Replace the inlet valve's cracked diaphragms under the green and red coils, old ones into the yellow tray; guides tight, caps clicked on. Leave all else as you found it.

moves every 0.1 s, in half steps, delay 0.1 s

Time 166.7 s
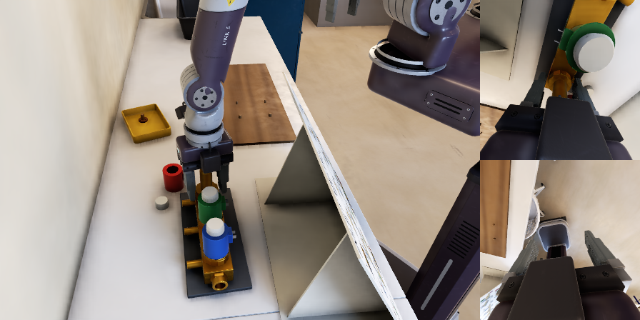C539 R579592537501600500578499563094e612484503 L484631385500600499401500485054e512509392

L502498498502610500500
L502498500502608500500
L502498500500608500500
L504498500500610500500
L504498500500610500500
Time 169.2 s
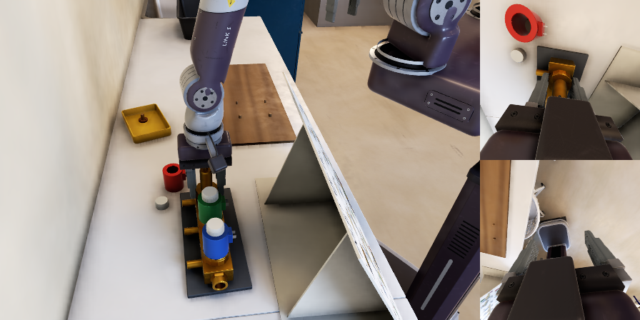C539 R579592537501600500578499563094e612484503 L484631385500600500594500533044e512509392

L502496498500390500500
L502496498500390500500
L502496498500390500500
L502496498500390500500
L502496498500390500500
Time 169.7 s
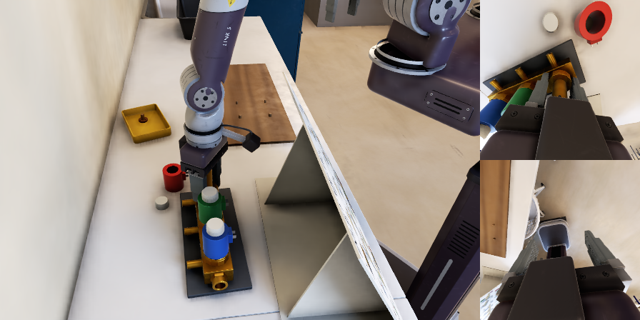C539 R579592537501600500578499563094e612484503 L484631385500600500523500597044e512509392

L502496498500390500500
L502496498500390500500
L502496498500390500500
L502496498500390500500
L502496498500390500500
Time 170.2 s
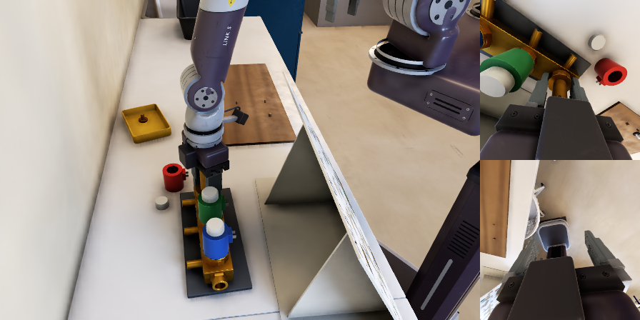C539 R579592537501600500578499563094e612484503 L484631386500600500431500572044e512509392

L502496498500390500500
L502496498500390500500
L502496498500390500500
L502496498500390498500
L502496498500390498500
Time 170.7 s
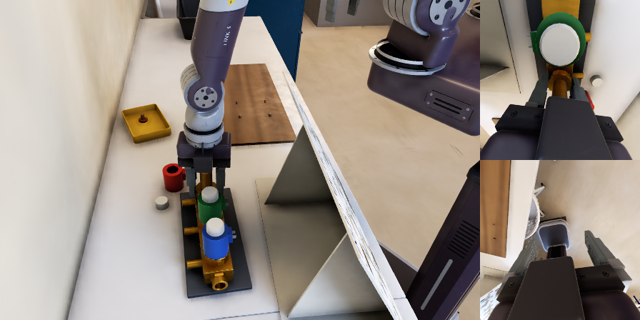C539 R579592537501600500578499563094e612484503 L484631386500600500402500480044e512509392

L502496498500390498500
L504498498500392500500
L504498498500400500500
L504498498500412500500
L504498498500432500500
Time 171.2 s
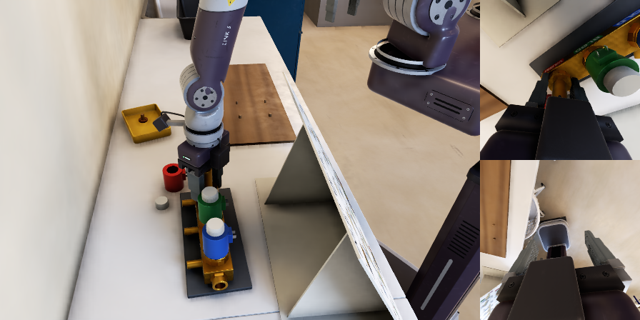C539 R579592537501600500578499563094e612484503 L484631386500600500456500410044e512509392

L504498498500456500500
L504498498500478500500
hold
hold
L504498498500504500514
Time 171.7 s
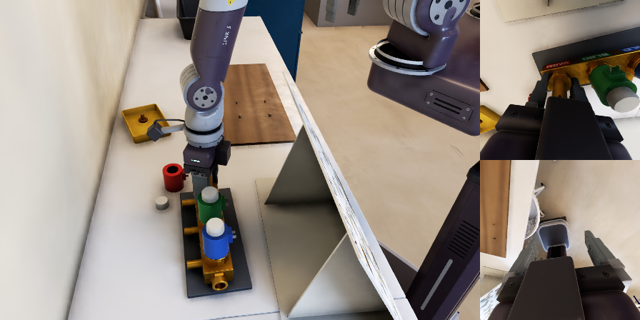C539 R579592537501600500578499563094e612484503 L484631385500600500476500403044e512509392

L504498498500510500510
L504498498500532500500
L504498500500558500500
L502498500500584500500
L502498500500600500500
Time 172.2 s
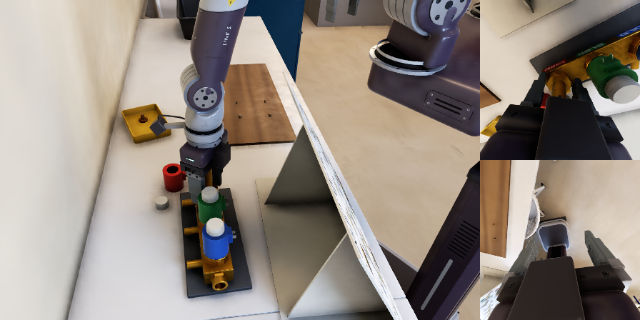C539 R579592537501600500578499563094e612484503 L484631385500600500434500425054e512509392

L502498500500606500500
L504498500500610500500
L504498500500610500500
L502498500500610500500
L502496498500610500500
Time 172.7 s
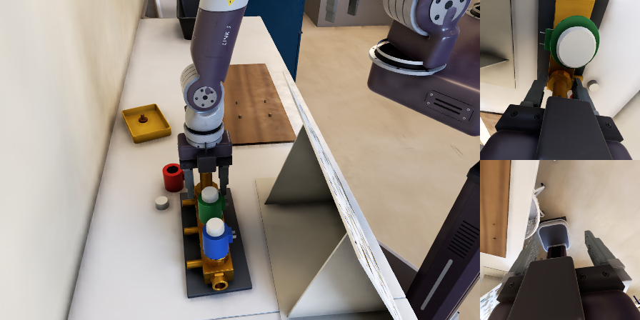C539 R579592537501600500578499563094e612484503 L484631385500600499400500504054e512509392

L502496498500610500500
L502498500502608500500
L502498500502608500500
L502498500500610500500
L502498498500610500500
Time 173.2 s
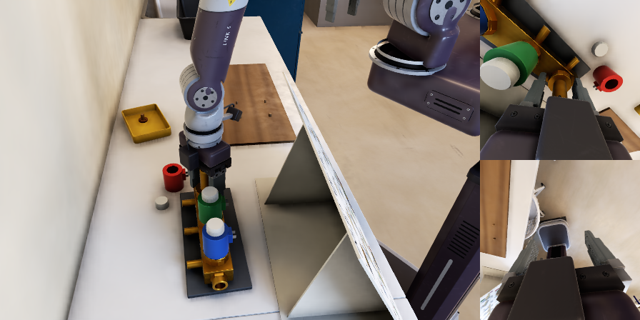C539 R579592537501600500578499563094e612484503 L484631385500600500450500586054e512509392

L504498500500610500500
L504498500500608502500
L502498500500610502500
L502498498500610500500
L502498498500610500500
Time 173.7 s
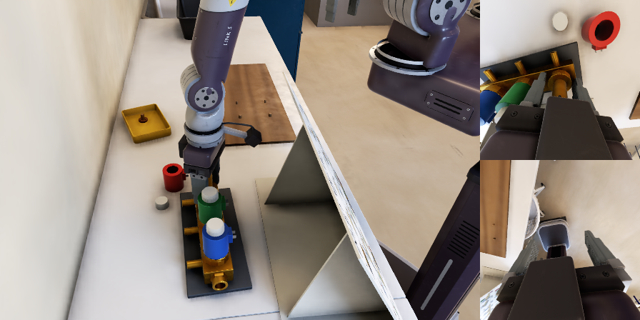C539 R579592537501600500578499563094e612484503 L484631385500600500545500589054e512509392

L502498500500610500500
L502496500500608502500
L502496500500608502500
L502498498500602500500
L502498500500592500500
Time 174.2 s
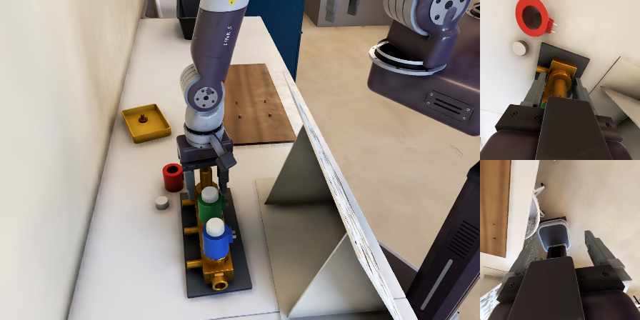C539 R579592537501600500578499563094e612484503 L485631385500600500599500513054e512509392

L502498500500570502500
L502498500500544502480
hold
L502496498500498500500
L502496498500470500500
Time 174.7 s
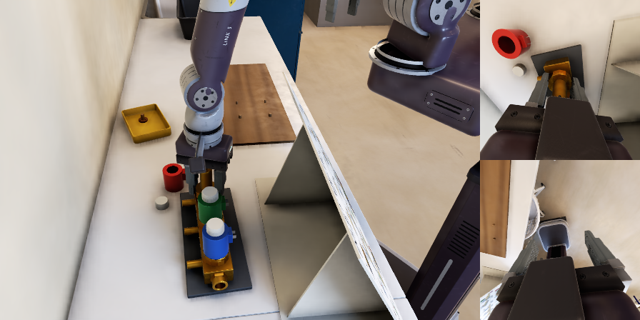C539 R579592537501600500578499563094e612484503 L484631385500600500598500478044e512509392

L502496500500442500500
L502496500500416500500
L502496500500400500500
L502496500500392500500
L502496498500390500500
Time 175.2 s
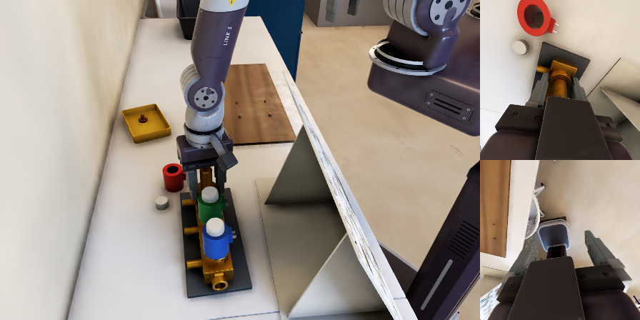C539 R579592537501600500578499563094e612484503 L484631385500600500580500559044e512509392

L502496498500390500500
L502496498500390500500
L502496498500390500500
L502496498500390500500
L502496498500390500500
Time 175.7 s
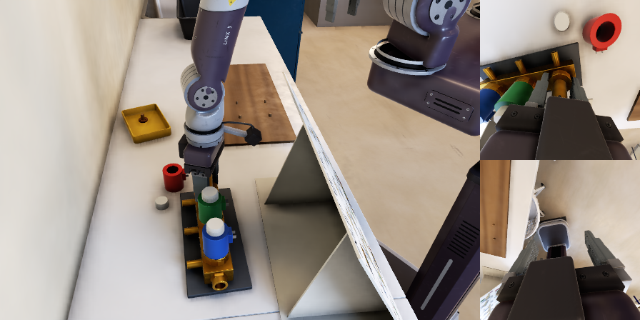C539 R579592537501600500578499563094e612484503 L484631385500600500504500600044e512509392

L502496498500390500500
L502496498500390500500
L502496498500390500500
L502496498500388500500
L502496498500390500500
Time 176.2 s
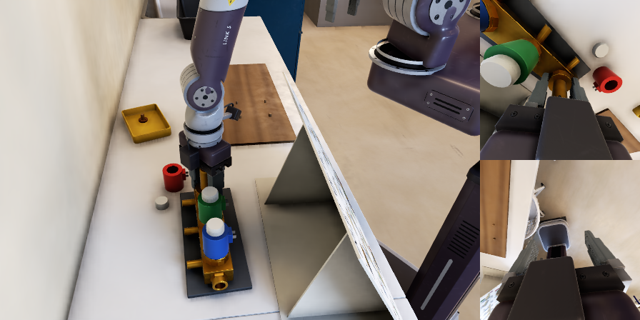C539 R579592537501600500578499563094e612484503 L484631386500600500413500549044e512509392

L502496498500390500500
L502496498500390500500
L502496498500390500500
L502496498500390500500
L502494498500388500500
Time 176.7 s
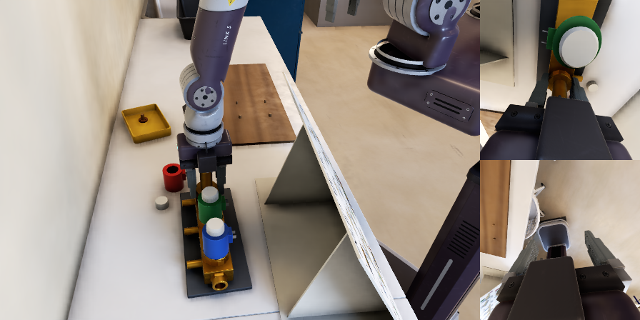C539 R579592537501600500578499563094e612484503 L484631386500600500412500453044e512509392

L502494498500390500500
L502494498500398500500
L504492498500410500500
L504492498500434500500
L504494498500458500500
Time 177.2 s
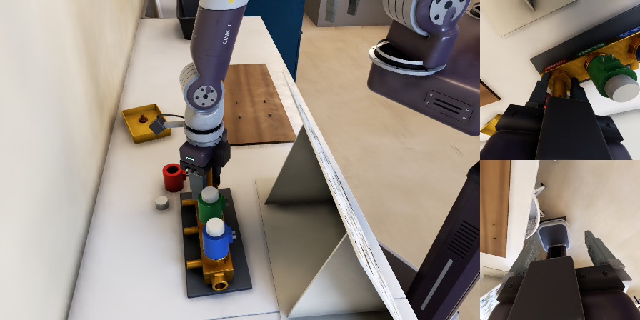C539 R579592537501600500578499563094e612484503 L484630385500600500467500406044e512508392

L502496500500480500500
L502498500500492500500
hold
hold
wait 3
L504494500
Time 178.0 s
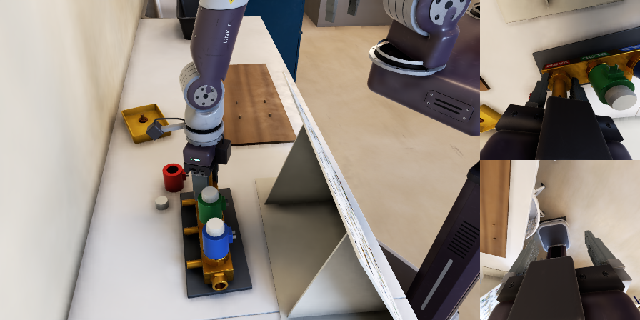C539 R579592537501600500578499563094e612484503 L484630385500600500476500403044e512508392

hold
hold
hold
L502482498
L502464498500506500500
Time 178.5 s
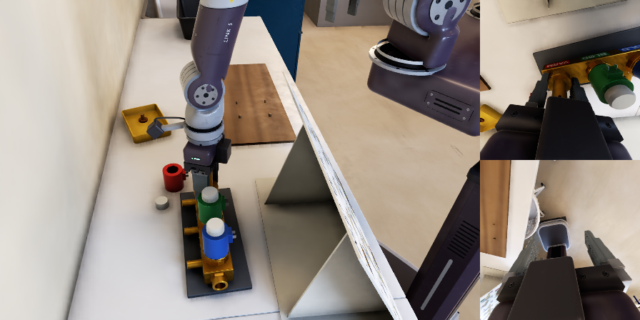C539 R579592537501600500578499563094e612484503 L484629385500600500476500403044e513507392

L502448500500522500500
L504440500500544500500
L502436502500570500500
L502440504500590500500
L500454516500602500500
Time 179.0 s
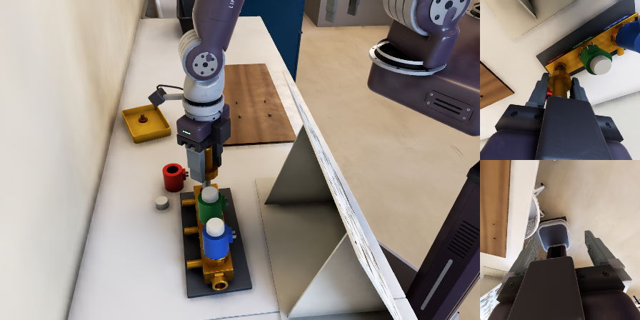C539 R579592537501600500578499563094e612484503 L484613386500600500427500432044e519496394

L501470528500606500500
L501486544500604498500
L500496554500604500500
L497504558500604500500
L499510558502606500500
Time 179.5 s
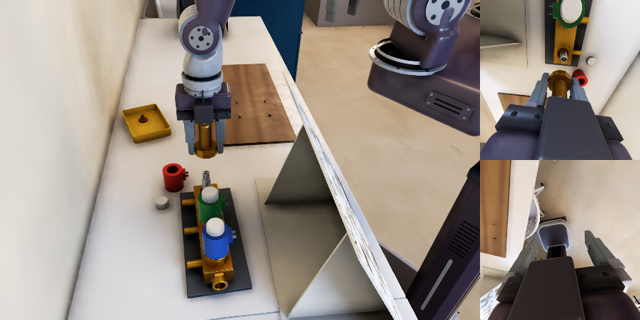C539 R579592537501600500578499563094e612484503 L483612399500600499402501520044e519493402

L499518556502604500500
L500526552502604500500
L501534544502604500500
L500540538502602502500
L500546532500586502500
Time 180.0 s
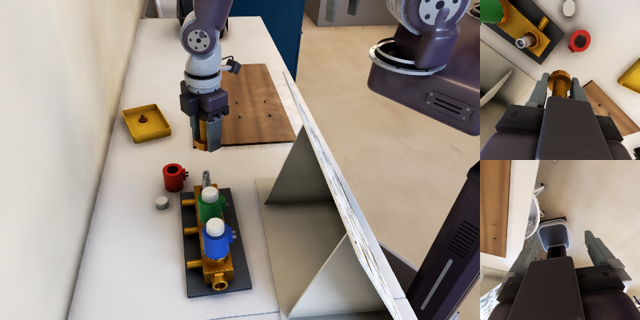C539 R579592537501600500578499563094e612484503 L483619410500600500451500587044e515499410

L501552526500568500500
L502558518500540500500
L501562512502518502500
L501562508
L502554504
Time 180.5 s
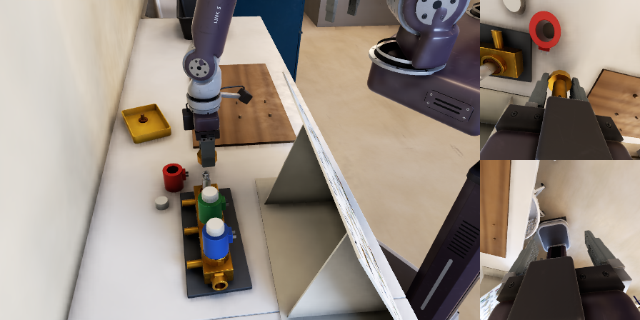C539 R579592537501600500578499563094e612484503 L482636415500600500483500599044e509513413

L504538500
L504520500
L502506500
L502500498
hold
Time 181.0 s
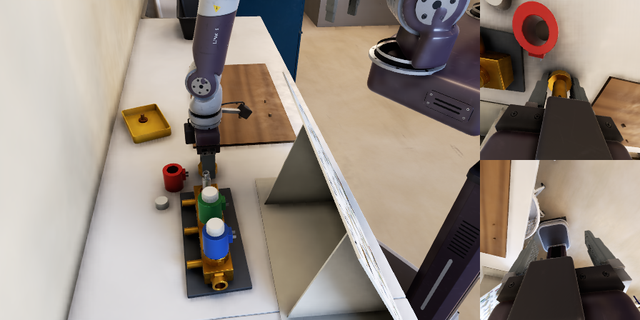C539 R579592537501600500578499563094e612484503 L483642415500600500483500599044e507518413

hold
hold
L502498500500500500514
L504498500500500500510
hold
hold
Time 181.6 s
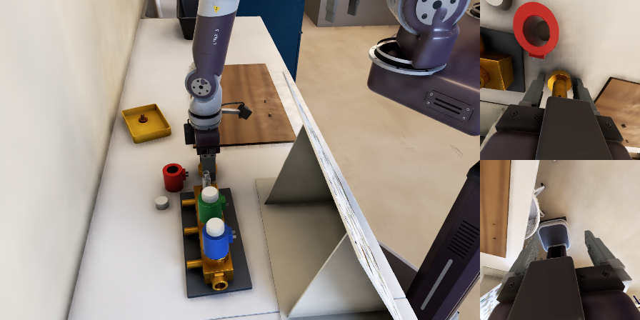C539 R579592537501600500578499563094e612484503 L483642415500600500483500599054e507518413

L502488500
L502472500
L502448498
L502424496
L503408490500500500488
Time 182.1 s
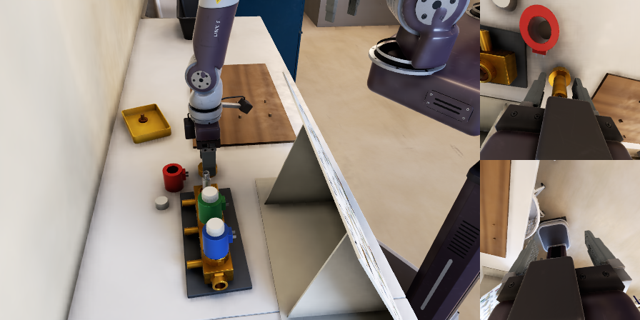C539 R579592537501600500578499563094e612484503 L483635415500600500483500599054e510510413

L505402478
L505406460500500498481
L505418440
L507438422
L507458408
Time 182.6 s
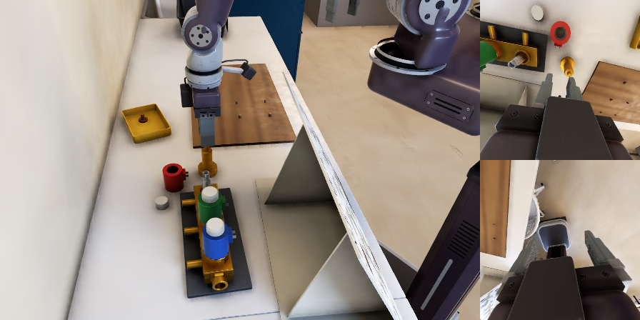C539 R579592537501600500578499563094e612484503 L483611403500600501483499599030e520493405

L506474410498500500500
L505488422
L505498442
L504506466
L504508484
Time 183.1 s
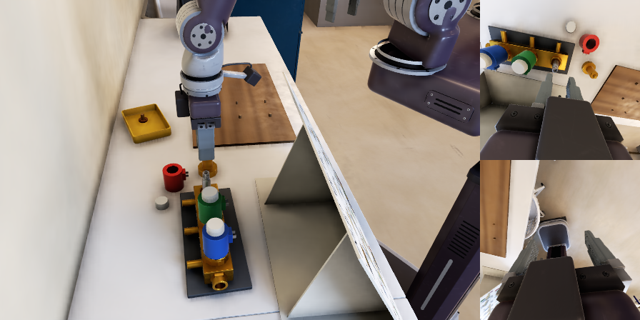C539 R579592537501600500578499563094e612484503 L484608386500600500483500599030e522492395

hold
hold
hold
hold
hold
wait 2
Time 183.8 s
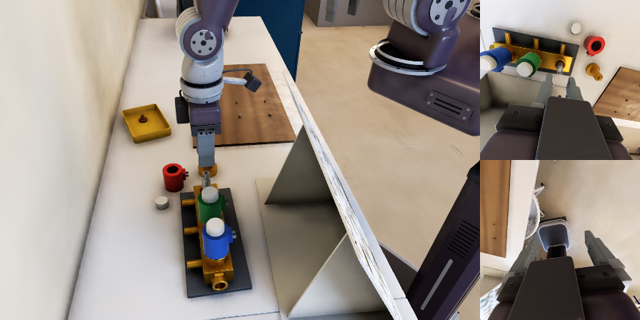C539 R579592537501600500578499563094e612484503 L484609385500600500483500599030e521492395

L502518500
L502542498
L502564498
L502572498
L502560498
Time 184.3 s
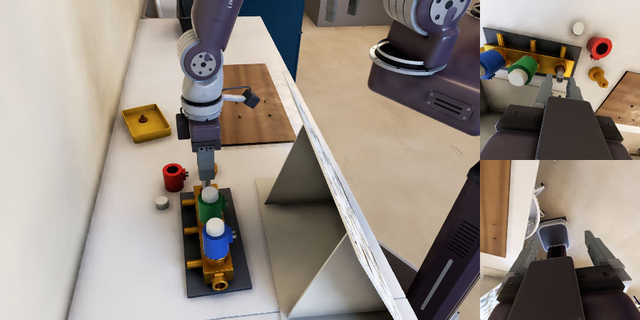C539 R579592537501600500578499563094e612484503 L484621385501600500483500599030e515501393

L502538498
L504516500
L504504500
hold
hold
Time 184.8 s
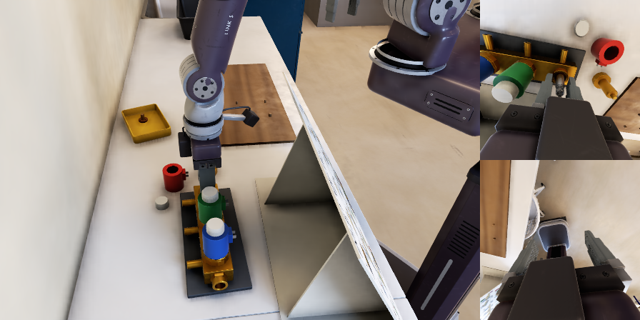C539 R579592537501600500578499563094e612484503 L485627385500600500483500599030e513506393

L500498500500500500480
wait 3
L504498498500500500493
hold
L502498500500500500504
L502498500
